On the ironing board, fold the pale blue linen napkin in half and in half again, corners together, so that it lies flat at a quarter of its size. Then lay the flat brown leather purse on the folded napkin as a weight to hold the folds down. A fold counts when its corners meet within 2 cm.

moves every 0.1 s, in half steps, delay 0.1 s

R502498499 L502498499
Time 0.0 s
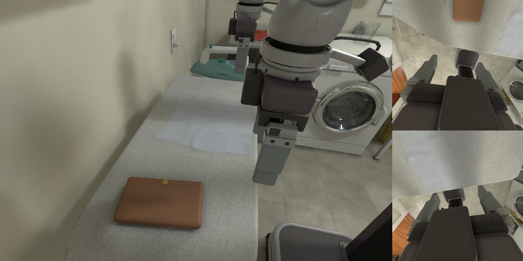C539 R535563406500600500522500598094e588461399 L527559307500600500521500598094e577452303

R502502499 L502502501
R502514499e498518501 L502514501e498516501
R502528501e500532500 L502528499e500532500
R502540501e498542501 L502540499e498542501
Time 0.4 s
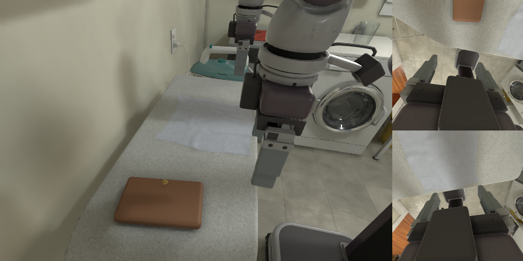C539 R535566406500600500522500598094e588465399 L527562307501600500521500598094e577456303

R502548499e494546502 L502548499e494546502
R504546499e496544501 L504546501e496544501
R504538499e500542500 L502538501e498540501
R502538499e500542500 L502536499e498540501
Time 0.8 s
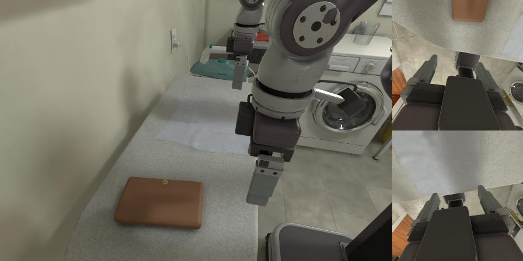C539 R535577406500600500522500598094e587474399 L527573307501600500521500598094e576465303

R502538499e498542501 L504538499e498542501
R502536501e498540501 L502536499e500540500
R502536501e498540501 L502536501e500540500
R502538499e498542501 L502536501e498540501
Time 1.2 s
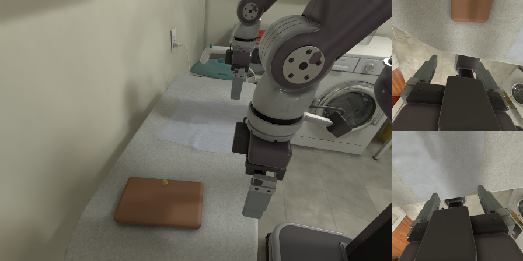C539 R535586406500600500522500598094e587483399 L527581307501600500521500598094e576474303

R502536499e500540500 L502536499e498540501
R502530499e502538499 L502532499e500538500
R502520499e504530499 L502520499e504532501
hold
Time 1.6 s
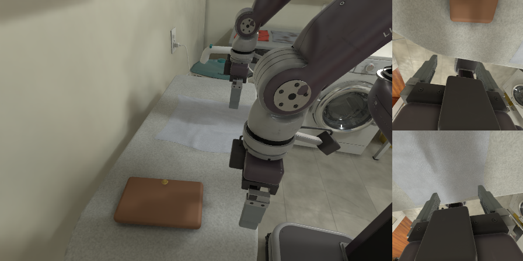C539 R535593406500600500522500598094e588491399 L527588307501600500521500598094e577482303

hold
hold
hold
hold
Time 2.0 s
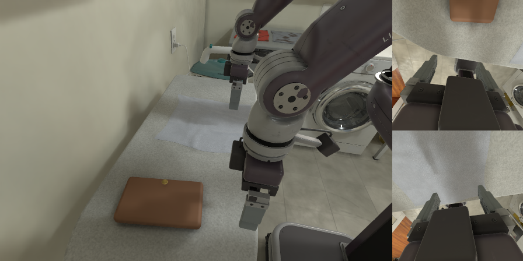C539 R535593406500600500522500598094e588491399 L527588307501600500521500598094e577482303

R485498513500496508495 L484500523504506507495
R468496526498490515486 L461500548508512514486
R452496538498486521500 L444498569512518520500
R440496546499484527492 L434498583515522523492
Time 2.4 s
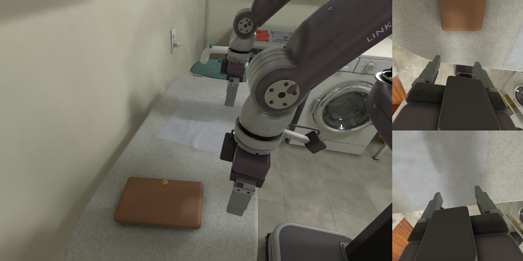C539 R528592411490599499515503599080e588492402 L520589316492600506529497596080e575484306

R436496547498482530500 L427500589517524524500
R436494545498482530492 L427500589517524524492
R436496545498482530500 L427500589518524526500
R438498546498482530491 L429500588518524526491
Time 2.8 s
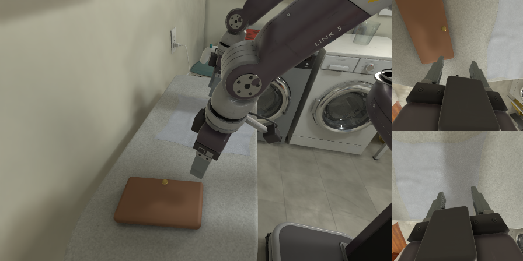C539 R513592421470595494500506600064e586497409 L503589335477595520547493588064e570491312

R438498546500482529500 L429502588518524526500
R438500544500482529492 L429506588518522526492
R438506544498482530500 L429510588518522526500
R439510544498482530492 L430512586518524526492
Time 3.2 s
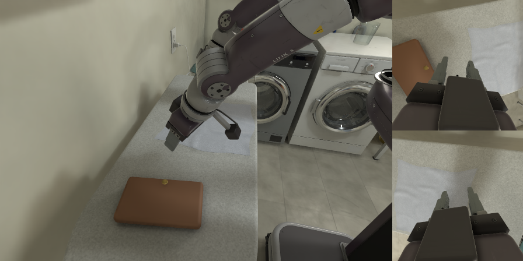C539 R499593431452587487485506599047e583507417 L487592355466587536563493578047e563503318

R441514541498484530500 L432518585518524526500
R442516539498484530496 L436520582517522524496
R455516531498486523500 L450518566514516521500
R469512523498492517500 L465514545511512516500
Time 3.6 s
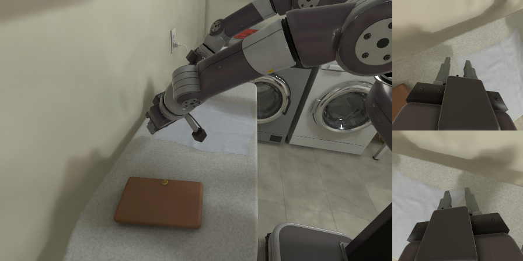C539 R487597440439576479472504596035e580524424 L474597372460577550575496566035e557522323

R486504510499496511500 L481506522507506510500
R498498501 L497500505504502505500
L501496498
R501498498
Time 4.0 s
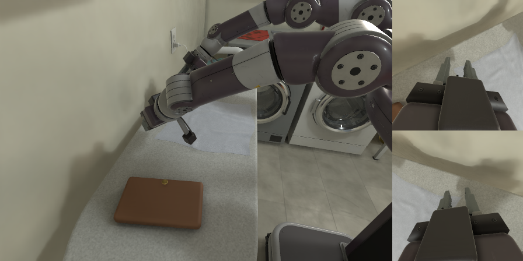C539 R485597441436573478470503595035e580528426 L471598375458573554577498563035e556527324

hold
hold
hold
hold
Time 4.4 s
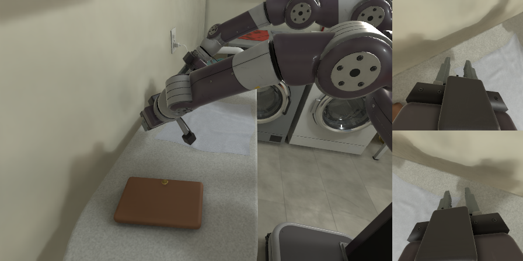C539 R485598441436573478470503595035e579528426 L471598375458573554577497564035e556527324

R505496496 L505496496
R507494494 L507494496
hold
hold
hold
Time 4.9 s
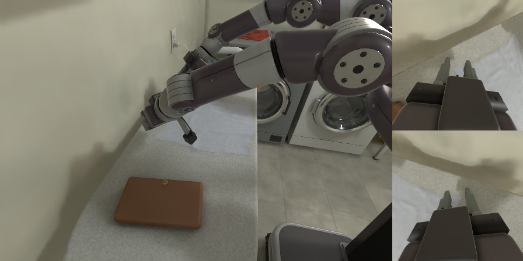C539 R485597441436573478470503595035e580527425 L471597375458573554577497564035e556526323

R496520499 L505520495500498500500
R489540499501498502500 L509540493
R491538498 L507538496
R495528497500498500500 L505528496500498500500
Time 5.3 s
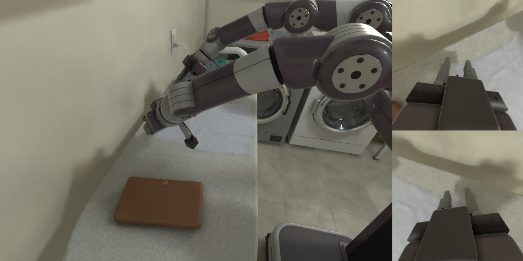C539 R483603441436573477469503595035e578536426 L472603374458573553577497564035e556530324

R499520496 L505520496
R503514497 L503514497
R503512497 L501508498
hold
